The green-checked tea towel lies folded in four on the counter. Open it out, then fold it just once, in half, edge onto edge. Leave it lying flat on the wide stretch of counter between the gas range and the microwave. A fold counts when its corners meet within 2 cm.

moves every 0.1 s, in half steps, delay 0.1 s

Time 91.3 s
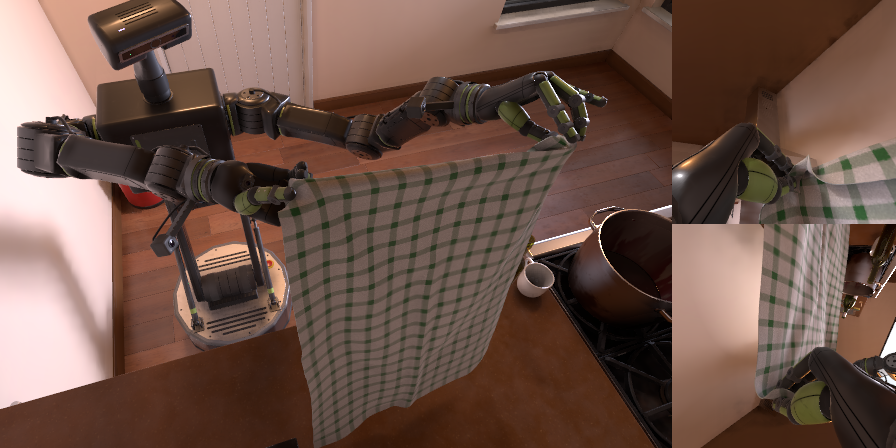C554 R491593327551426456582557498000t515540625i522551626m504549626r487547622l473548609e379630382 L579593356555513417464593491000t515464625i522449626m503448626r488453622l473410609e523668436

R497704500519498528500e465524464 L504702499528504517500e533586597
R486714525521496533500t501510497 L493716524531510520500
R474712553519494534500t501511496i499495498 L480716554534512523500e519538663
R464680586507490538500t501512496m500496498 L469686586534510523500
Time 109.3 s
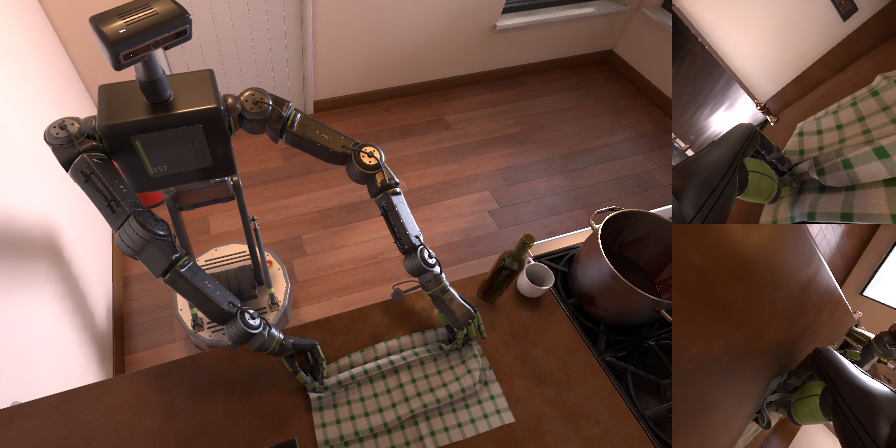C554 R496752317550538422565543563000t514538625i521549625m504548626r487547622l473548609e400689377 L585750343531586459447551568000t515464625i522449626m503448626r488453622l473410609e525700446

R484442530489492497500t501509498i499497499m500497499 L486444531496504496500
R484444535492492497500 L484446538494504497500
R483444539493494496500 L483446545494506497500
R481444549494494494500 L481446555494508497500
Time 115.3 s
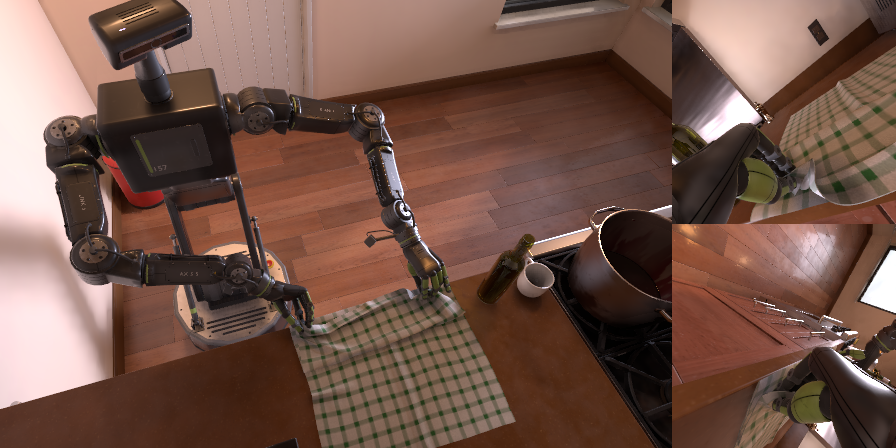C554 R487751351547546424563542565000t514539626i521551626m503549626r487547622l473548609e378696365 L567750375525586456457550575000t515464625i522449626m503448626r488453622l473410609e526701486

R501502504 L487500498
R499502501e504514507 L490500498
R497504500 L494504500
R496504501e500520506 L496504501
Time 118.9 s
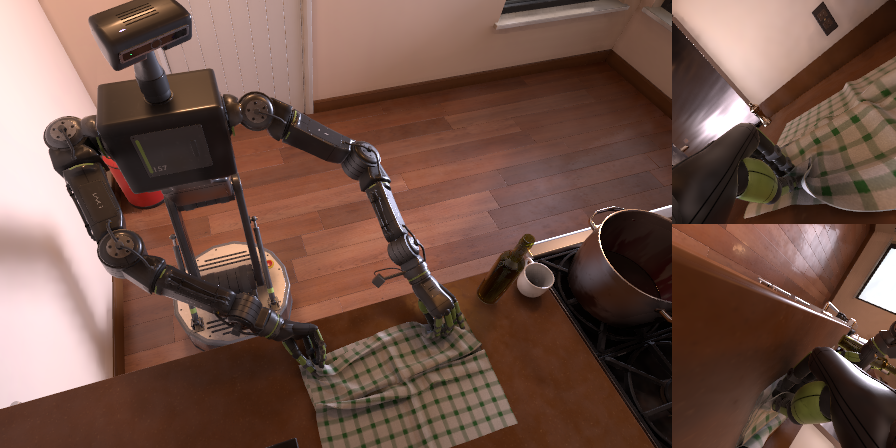C554 R496753326551540424564542564000t514539626i521550626m504548627r487547622l473548609e389700372 L573752349528587459451550572000t515464625i522449626m503448626r488453622l473410609e523713459

R502498482 L503498480
R502498484497500497500 L503498483501498499500
R500498489 L502498487
R499496496 L500496494
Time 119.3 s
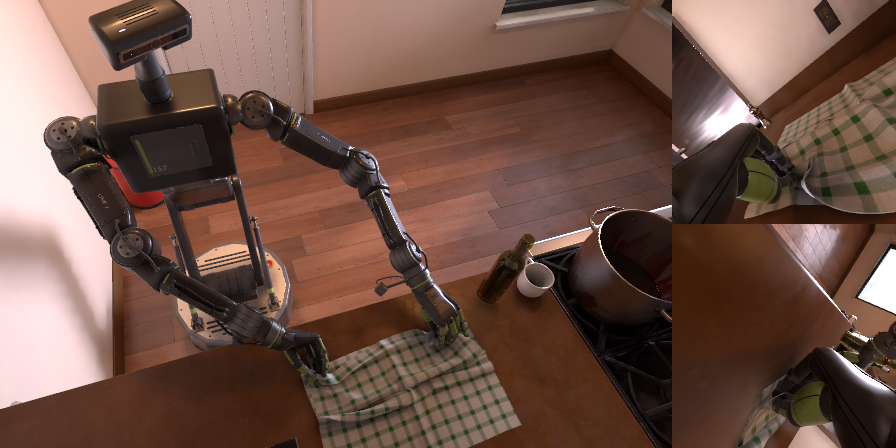C554 R497753321552539424564541565000t514538625i521550625m504548626r487547622l473548609e394703376 L575752345529587459450550571000t515463625i522449626m503448626r488453622l473410609e521714453

hold
hold
hold
hold
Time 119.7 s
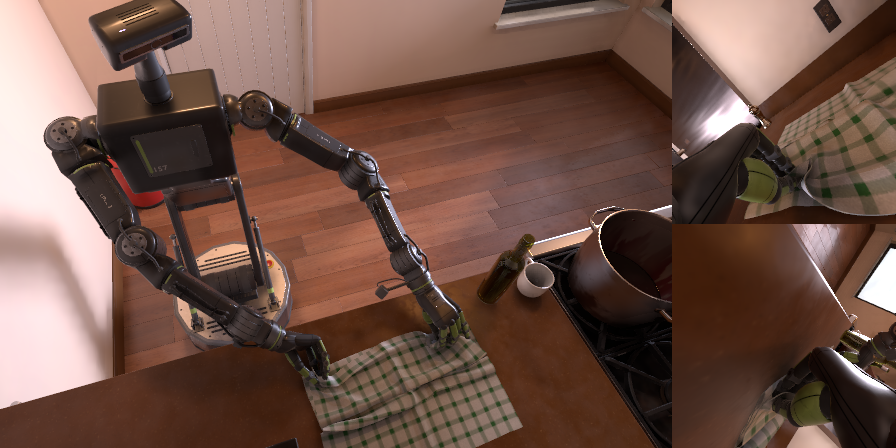C554 R498753320552538424564541565000t514538625i521549625m504548626r487547622l473548609e395703377 L575752344529587460450550571000t515464625i522449626m503448626r488453622l473410609e521714451

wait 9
Rt501509498
hold
hold
R491480508497498500500 L499482507497500500500
R489460514496496501500m500497498 L501464516496502499500
R484452518496494501500 L503454523496504499500
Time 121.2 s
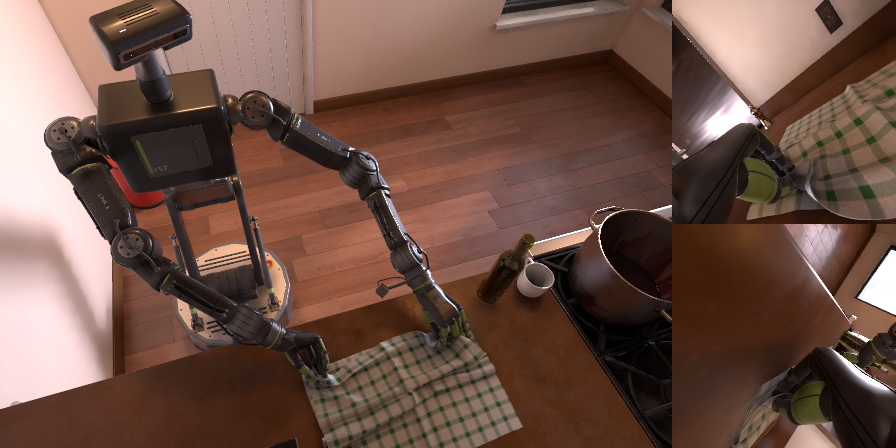C554 R497751321553537424564542565000t514539625i521550625m504548626r487547622l473548609e393703376 L576750344529586458450551570000t515464625i522449626m503448626r488453622l473410609e522713452

R481458524496494501500 L501456527496504499500
R481468527493494501500e471484478 L498468530497504497500
R484478527493492501500i499496499 L497478531497504497500
R483484531493492501500e473506487 L497486534496506499500
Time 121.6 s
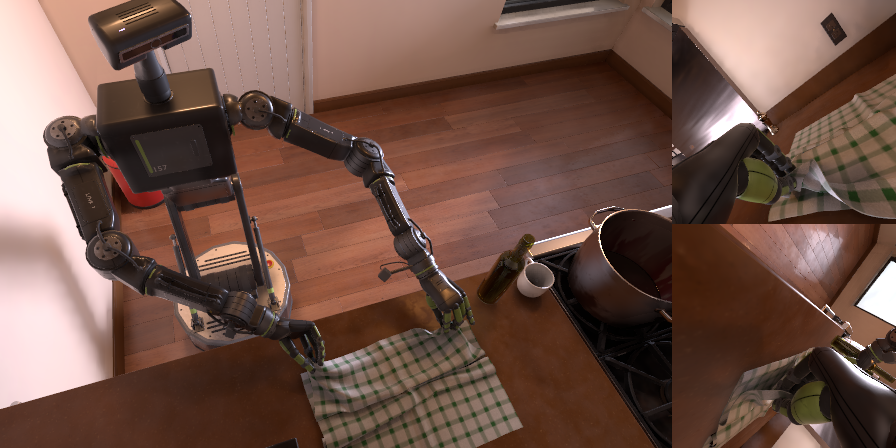C554 R494743325556534425560546566000t514539625i521550626m504549626r487547622l473548609e385697368 L576742350529585456453553570000t515464625i522449626m503448626r488453622l473410609e525709459

R483486534491490503500 L495490538497506500500
R481488538490490504500 L495488544499506499500
R478488541490490504500 L494488548497506497500
R475492544490488504500 L491492551497506500500
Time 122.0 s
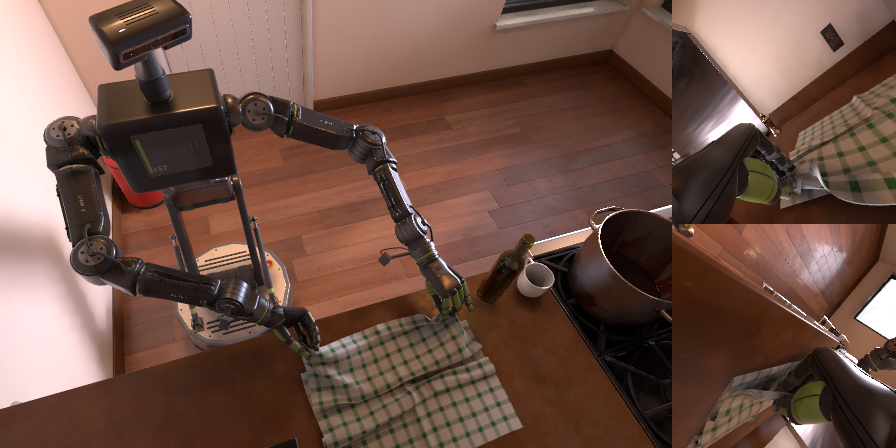C554 R491741333561531427554552566000t514539625i521550626m504549626r487547622l473548609e379696365 L576740358528583453457555571000t515464625i522449626m503448626r488453622l473410609e527705469

R475492546490486504500 L490492552497506500500
R475492546489486506500 L490492555499506499500
R477492548489486506500 L488494556499506499500
R478494546489488506500 L488494551499506499500
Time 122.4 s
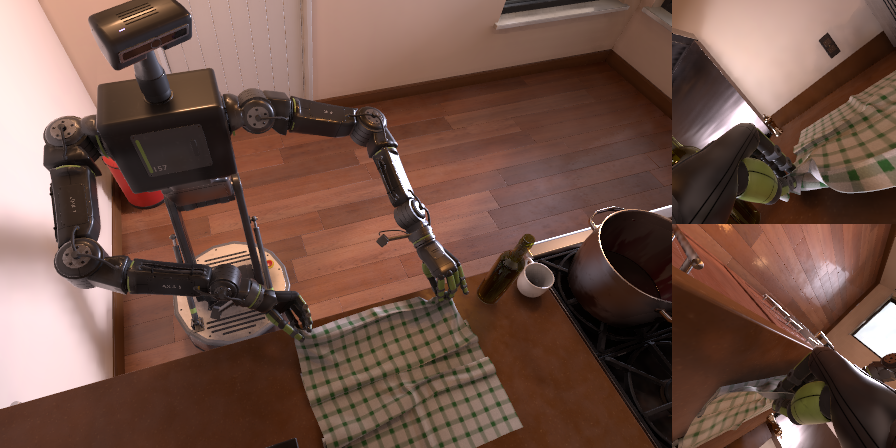C554 R487739343567527431545559567000t514539625i521550626m504549626r487547622l473548609e372695362 L575739369527582450460557572000t515464625i522449626m503448626r488453622l473410609e528700481

R480496542490488504500 L488496548500506500500
R481496538490488504500 L488496545500506500500
R483496534490488504500 L487496541500506500500
R483496534490490504500 L487498538500506500500
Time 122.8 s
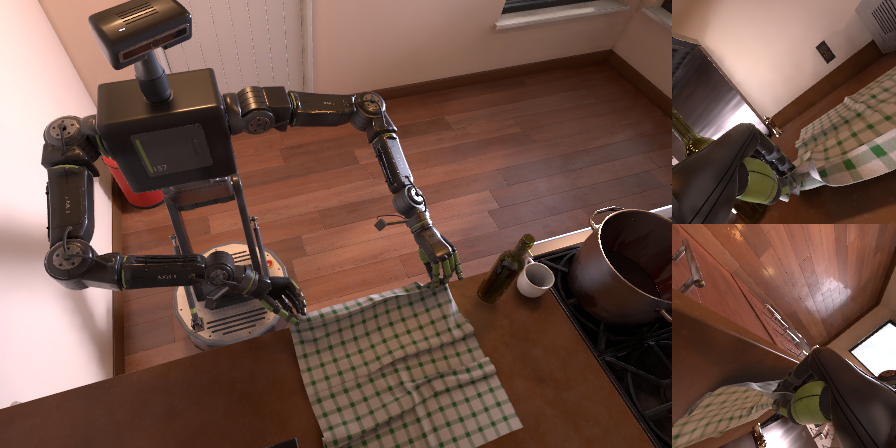C554 R483739352572524435537566566000t514539625i521550626m504549626r487547622l473548609e368695361 L573738379525582448464558573000t515464625i522449626m503448626r488453622l473410609e527694490

R484498535490490504500 L488498539500506500500
R484500538490488504500 L488498542500506500500
R483500542489486506500 L488496545500506500500
R481500544483482505500 L485498548500508500500
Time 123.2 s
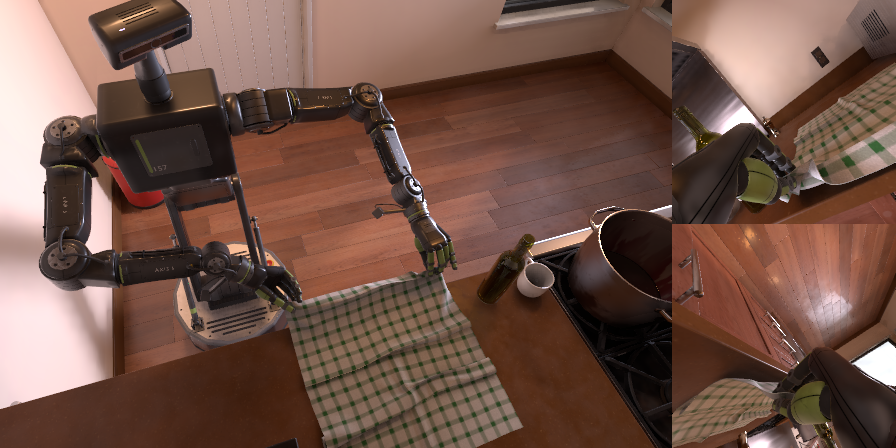C554 R480739359577522440529572563000t514539625i521550626m504549626r487547622l473548609e366694360 L571738387522582447467558575000t515464625i522449626m503448626r488453622l473410609e525692497

R480504545480480505500 L485502551500508500500
R478508546479478507500 L485504554500510500500e483494537
R478510549476476507500 L484506552503510500500e478506538
R478510549474476508500 L484510552504510501500
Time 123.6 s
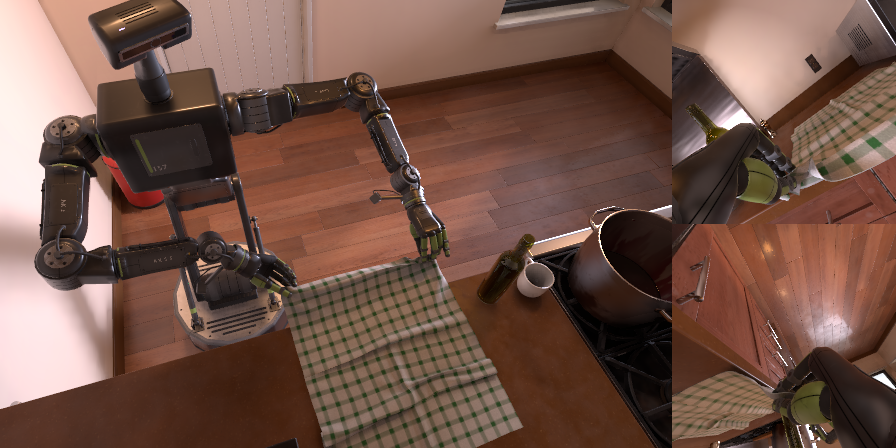C554 R477740370585517450516582555000t514539625i521550626m504549626r487547622l473548609e364693360 L568739398519582445472558577000t515464625i522449626m503448626r488453622l473410609e521690506

R480512548477476508500 L485512554504510501500
R480512548480476505500 L485512554503510500500e474520536
R480514548482478504500 L485510551501510501500
R481512546484482504500 L484510549501510501500
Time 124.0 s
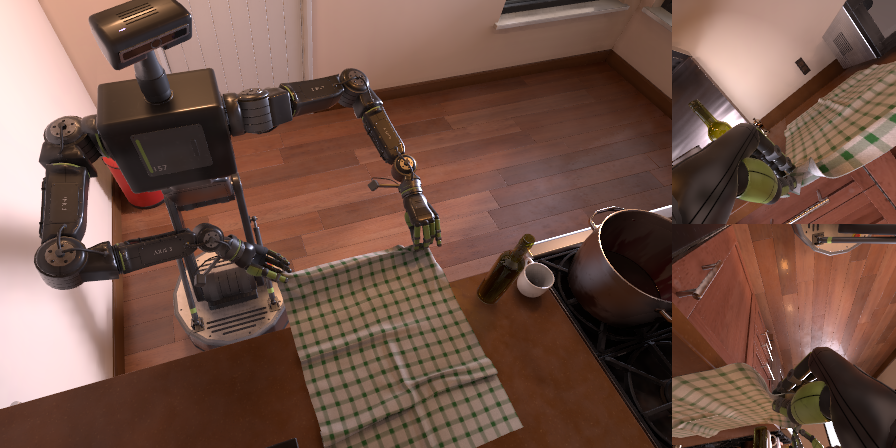C554 R473743380592514463503591541000t514539625i521550626m504549626r487547622l473548609e365691359 L565743409514583446478556580000t515464625i522449626m503448626r488453622l473410609e516692514

R483508545490484501500 L485510548503510500500
R481512544493486501500 L485512545503508500500e473524524
R483512542494488500500 L484510544503508500500
R484510544494488500500 L484510544501508501500e472528519
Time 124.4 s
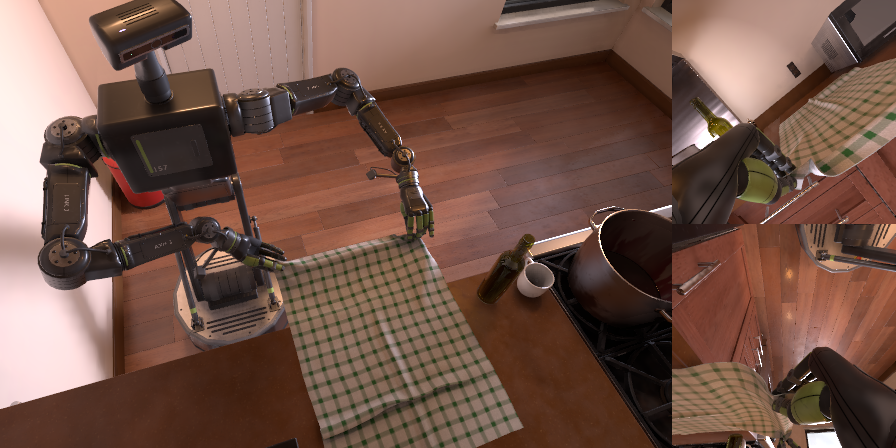C554 R469746390595513473497594534000t514539625i521550626m504549626r487547622l473548609e365692360 L561745419510584447483554582000t515464625i522449626m503448626r488453622l473410609e510697520

R484512544496490501500 L487512544503508500500e472530517
R484512541497490500500 L485512542503508500500e473528515
R484514541497492500500 L485512539504508501500e474526514
R484514541497494500500 L485512539504508501500e476526512
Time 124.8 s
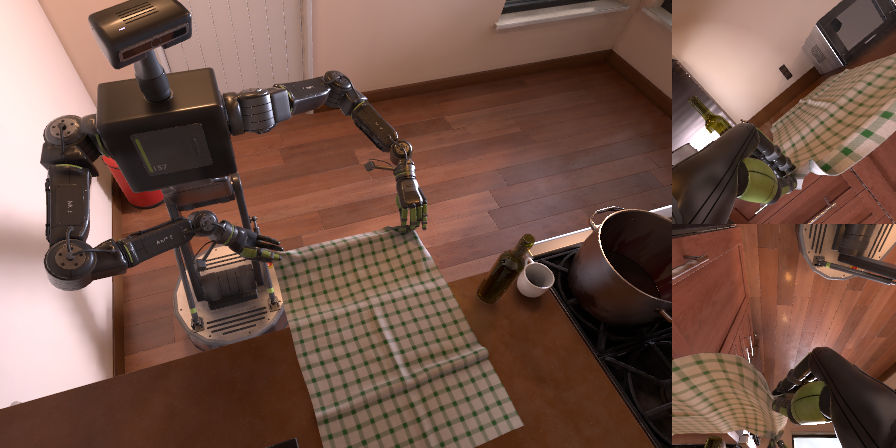C554 R466749400597512480494595531000t514539625i521550626m504549626r487547622l473548609e366695360 L558749428507585448488552584000t515464625i522449626m503448626r488453622l473410609e504702525

R485512539500494500500 L487510538503506500500e477526508
R490508524 L490506524503504500500
hold
hold
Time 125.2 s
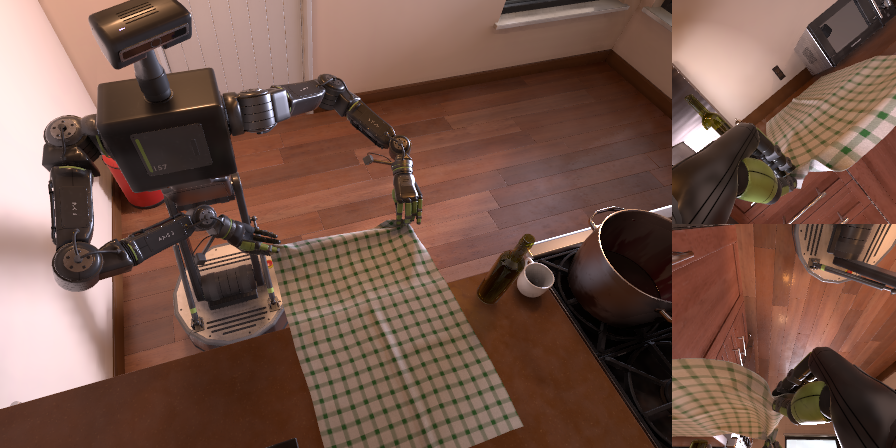C554 R464752406598513483493595530000t514539625i521550626m504549626r487547622l473548609e367700362 L556751435505586450491550586000t515464625i522449626m503448626r488453622l473410609e499707527

L500498500
R497498500 L499498501
hold
hold
L499498499
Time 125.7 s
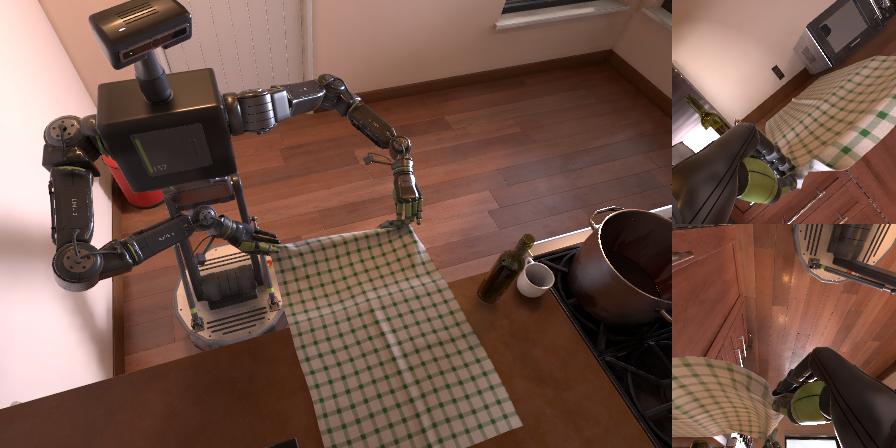C554 R464752406598513483493595530000t514539625i521550626m504549626r487547622l473548609e367700362 L556751435504586450491550586000t515464625i522449626m503448626r488453622l473410609e499706527

R497500497
hold
hold
L497496500
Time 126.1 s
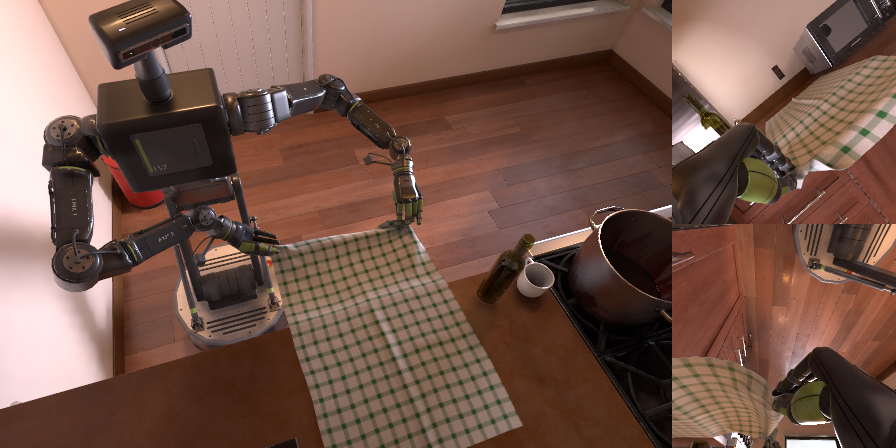C554 R464752406598513483493595530000t514539625i521550626m504549626r487547622l473548609e367700362 L557751435504586450491550586000t515464625i522449626m503448626r488453622l473410609e499706527

hold
R500496494 L500496494497496500500e497512497
R504496482499502499500 L503496480493490501500e492530491
R507494470499504499500 L506496469490484501500
R509494466501506499500 L507494465489480500500
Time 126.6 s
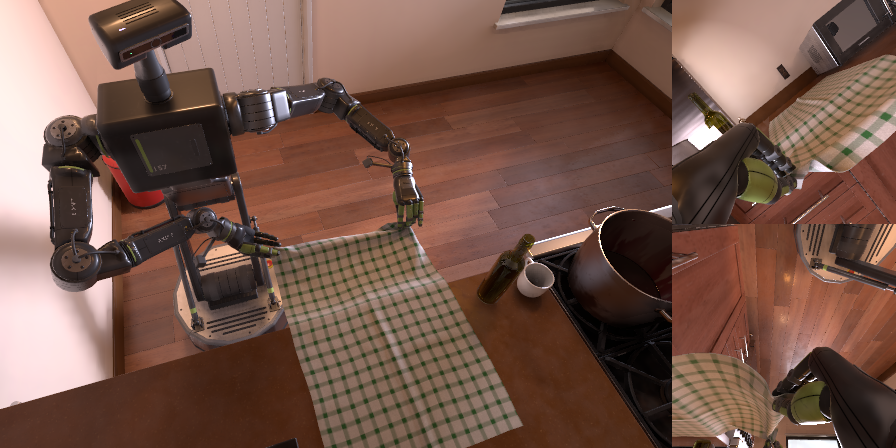C554 R465752403598512482494595530000t514539625i521550626m504549626r487547622l473548609e366699361 L557751432506585447486553584000t515464625i522449626m503448626r488453622l473410609e498709526

R510494465501506499500 L506494466489480500500
R510494465500504497500 L507492465487480501500
R507492465500504497500 L509490463487478501500
R509490463500506497500 L509488463487478501500
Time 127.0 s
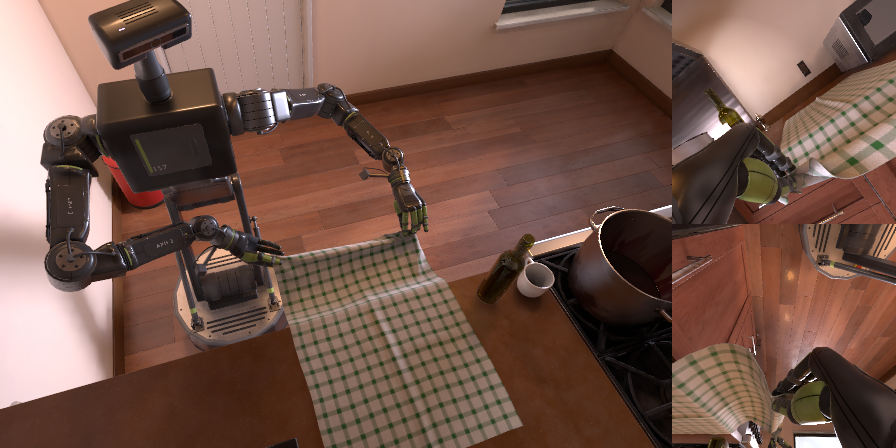C554 R468750395597511478496595531000t514539625i521551626m504549626r487547622l473548609e365697361 L560750423514580441473560575000t515464625i522449626m503448626r488453622l473410609e498713524

R510486462500506497500 L507488462486478500500
R509486460500506497500 L509486458486478500500
R509484458499506496500 L509484455484476501500
R510482456499506496500 L508480453484476501500
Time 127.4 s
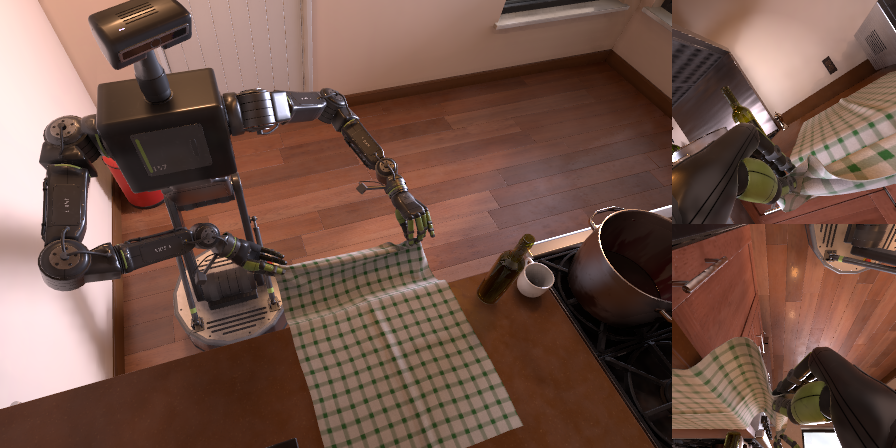C554 R470748387596509474499595531000t514539625i521551626m504549626r487547622l473548609e364694360 L563747414524574437461567563000t515464625i522449626m503448626r488453622l473410609e500715521

R512480458499506496500 L506478455484476501500
R512476458500506494500 L509476455486476500500
R512472458500506494500 L510474453486476500500
R512470455499508493500 L509470452484476501500e533498459
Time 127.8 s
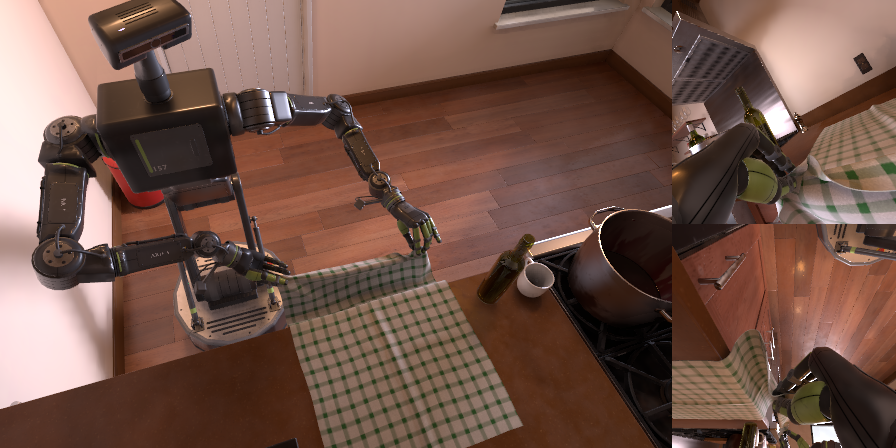C554 R474743376595505469504595531000t514539625i521551626m504549626r487547622l473548609e363691359 L566743404535567434450573547000t515464625i522449626m503448626r488453622l473410609e504717516

R512468455499508493500 L509468452486478503500
R510466453499506493500 L509464452487480501500
R510462456497506491500 L508462453487482498500
R508460459499508490500 L508458456487484498500
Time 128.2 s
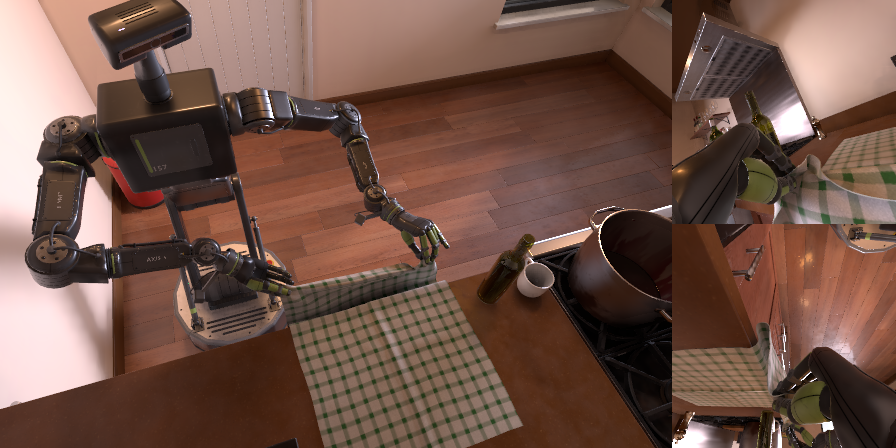C554 R477737366593500465511595529000t514539625i521551626m504549626r487547622l473548609e363687358 L569736393545560434443576530000t515464625i522449626m503448626r488453622l473410609e511716506

R507456462499508490500 L508454459489488500500
R509454466499506490500 L506452463492494500500
R506450469499506490500e497492500 L505448468494496497500e524484468
R505442470497508489500 L503440469494498497500
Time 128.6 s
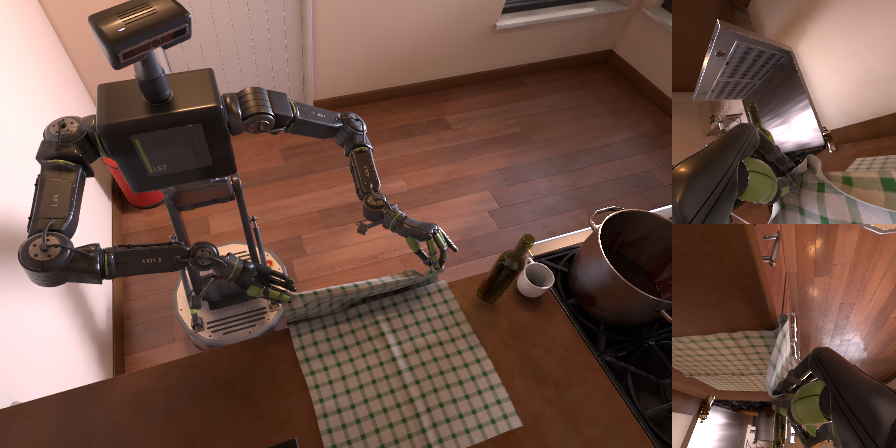C554 R479727357591493460519594528000t514539625i521551626m504549626r487547622l473548609e361685358 L571727384550555433441578520000t515464625i522449626m503448626r488453622l473410609e515718497

R505430470496508487500 L503428469
R506420469496508484500 L505416468497502497500e530458471
R505412470496506482500 L505406468497504497500
R502406470495506480500 L502400470497504497500e529446472
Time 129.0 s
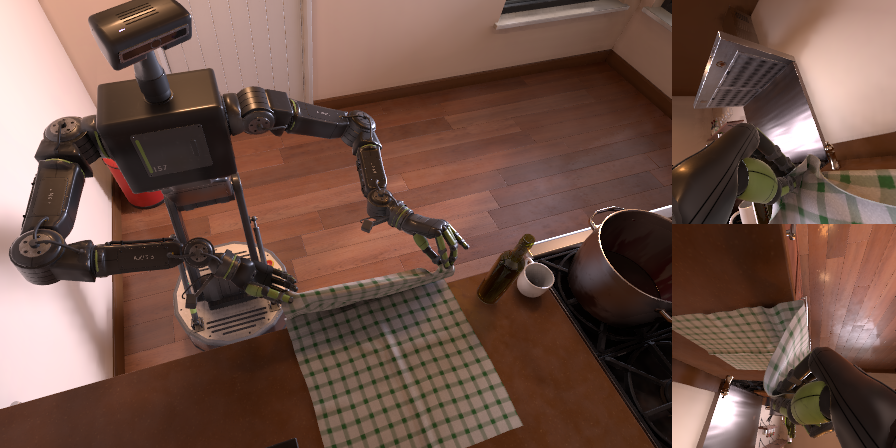C554 R481712350588483455530592524000t514539625i521551626m504549626r487547622l473548609e360681357 L573711376551552431443580518000t515464625i522449626m503448626r488453622l473410609e521711490

R500398475495508480500 L500392472497502497500
R500394477495508480500 L500388475497502497500
R500392480493506482500 L499388479496504499500e517458469
R499392482493506482500 L497388483496504499500
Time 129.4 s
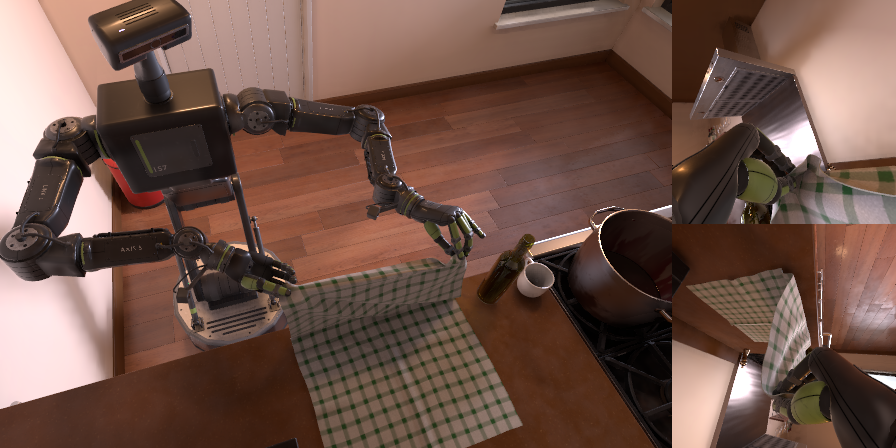C554 R481689344582469451544588519000t514539625i521551626m504549626r487547622l473548609e358676357 L573688369550550429444581518000t515464625i522449626m503448626r488453622l473410609e527700484

R499392484493504482500 L497388486497504497500
R497396489493504482500 L496394487496504496500
R496404493495504483500 L494398491496504496500
R496410496493502484500 L494404497496504496500
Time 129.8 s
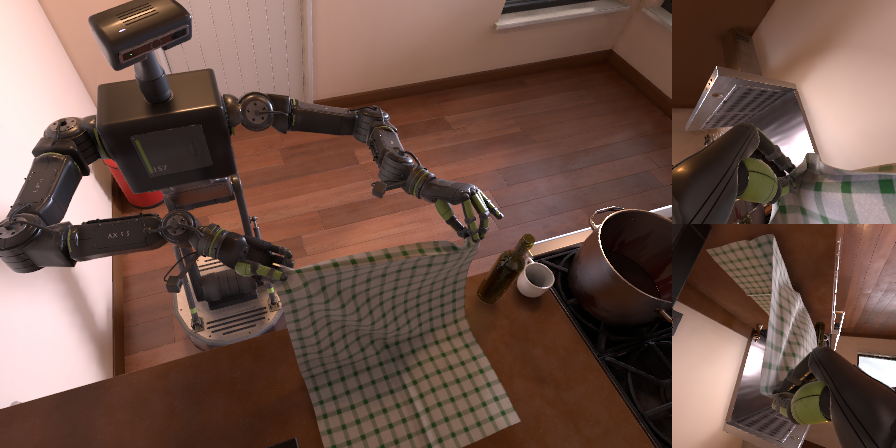C554 R482666341575456450556582513000t514539625i521551626m504549626r487547622l473548609e358669358 L573665366549547427446582517000t515464625i522449626m503448626r488453622l473410609e529695476

R493412501492500486500 L493410504494504497500
R491418508493500487500 L491416508494504497500
R489420514494500489500 L489418514493502496500
R488426520494500489500 L487424521493502496500e503478492
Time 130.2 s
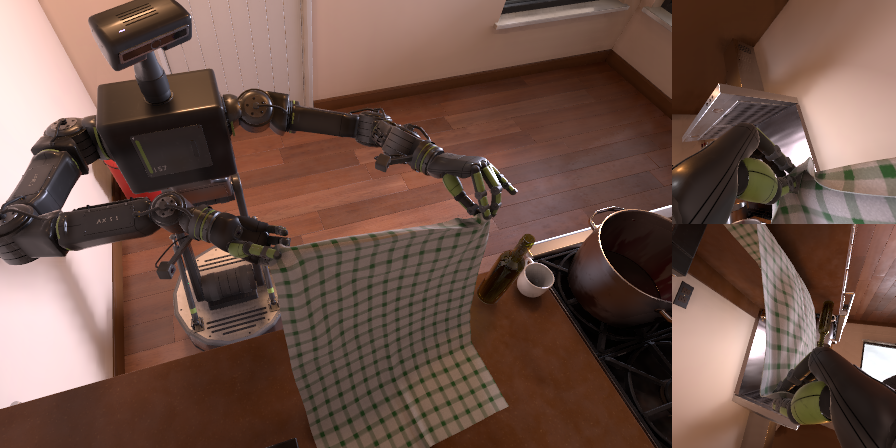C554 R481647341570447452564576509000t514539625i521551626m504549626r487547622l473548609e358663359 L572646366548544424448584516000t515464625i522449626m503448626r488453622l473410609e530692469

R486428525493498490500 L487428527493502496500
R486432531493498490500 L485430534493502496500
R484436532493498490500 L484436535494504497500
R484440535494498491500 L485438537494504497500
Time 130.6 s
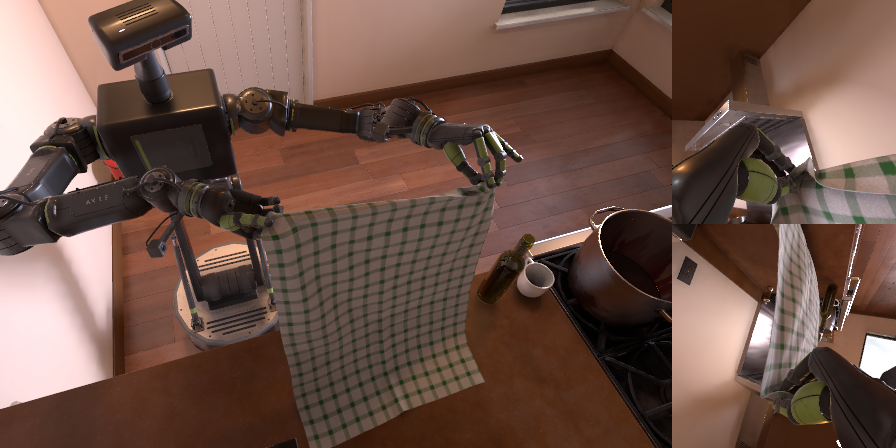C554 R478632347566440456569572506000t514539625i521551626m504549626r487547622l473548609e357657360 L570631372547539421451586513000t515464625i522449626m503448626r488453622l473410609e531687468

R483442537494498491500 L485442537493502496500
R484446538494496494500e500482506 L484446538493502496500
R484448538494496494500 L483448539494502497500
R481450538494496494500 L481450538494502497500
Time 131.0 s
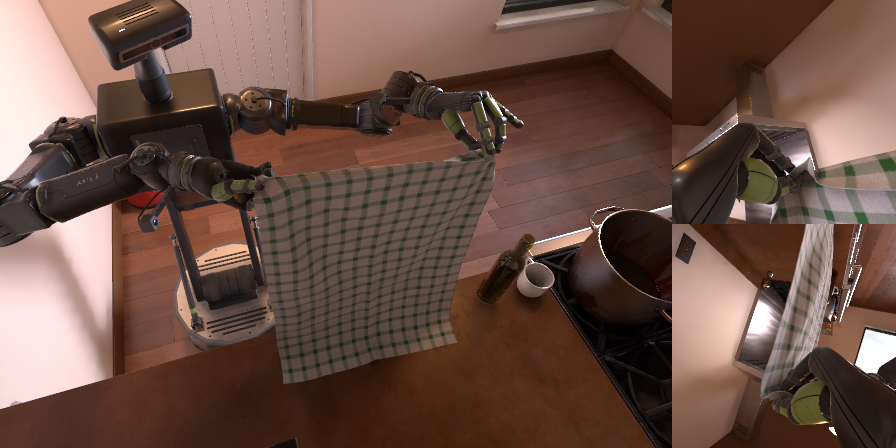C554 R476620355564435460573569505000t514539625i521551626m504549626r487547622l473548609e356653362 L567619380547534418453588510000t515464625i522449626m503448626r488453622l473410609e531684470

R483454539494496494500 L483452537496502496500
R484456538494498494500 L484454538496502496500
R485458537494496494500 L485458539494502497500
R484460535496496496500 L485460537494502497500
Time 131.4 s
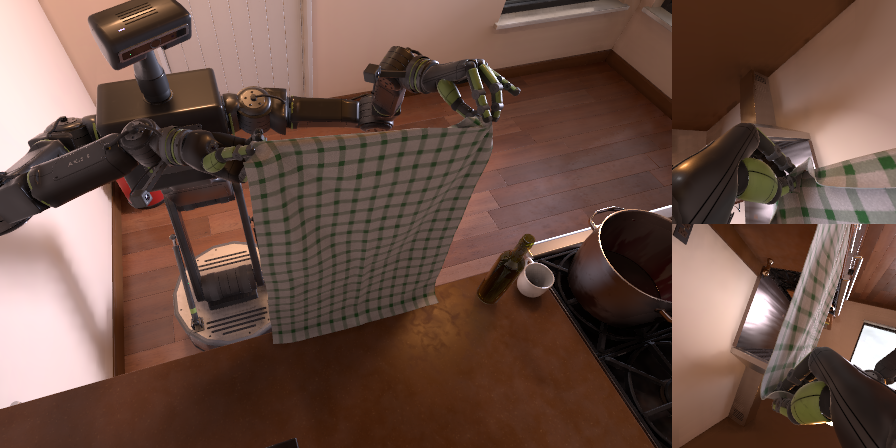C554 R473610363562431464575566504000t514539625i521551626m504549626r487547622l473548609e355648363 L564610387546530417456589508000t515464625i522449626m503448626r488453622l473410609e531681472

R483462534496498496500 L485462534494502497500
R484464535496498496500 L485462534496502499500
R484466535496496496500 L485464534496502499500
R484464535496496496500 L485464534494502497500
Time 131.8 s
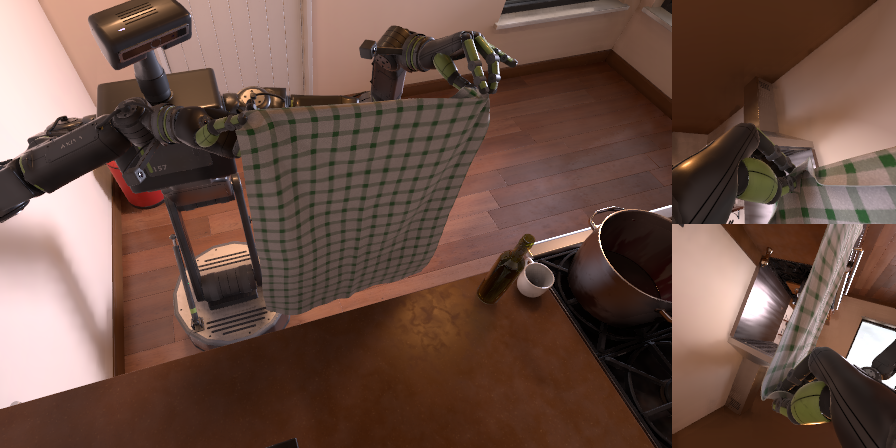C554 R470603370561428467577564504000t514539625i521551626m504549626r487547622l473548609e354643365 L562602395545527415457590505000t515464625i522449626m503448626r488453622l473410609e531679473

R487470527496496496500 L488470528
R491484514 L493484515
hold
hold
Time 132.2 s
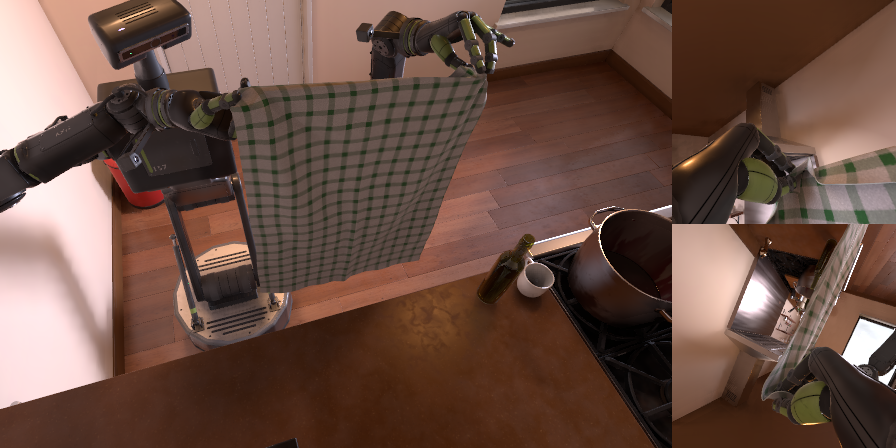C554 R468598375561426470578562504000t514539625i521551626m504549626r487547622l473548609e354641367 L560597399545524414458591504000t515464625i522449626m503448626r488453622l473410609e531677473

hold
E500503
R496498504 E499519
E497540
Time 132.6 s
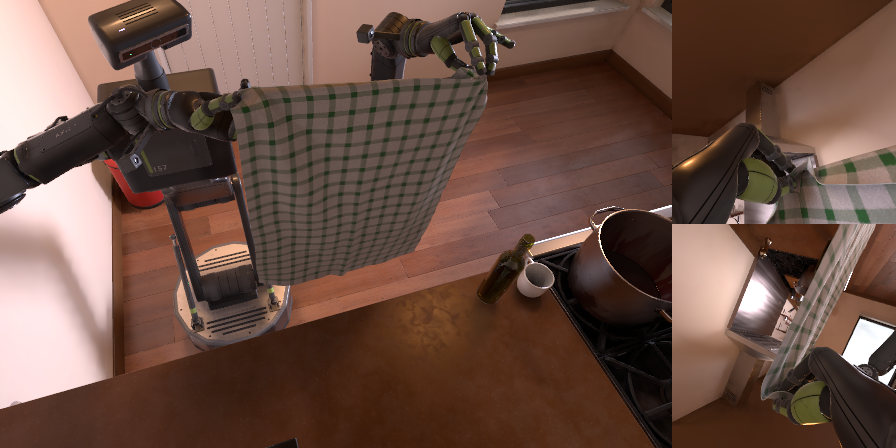C554 R468598374561426470578562504000t514539625i521551626m504549626r487547622l473548609e353641367 L561598399545525414458591504000t515464625i522449626m503448626r488453622l473410609e531677472

E496553
E496546
hold
hold
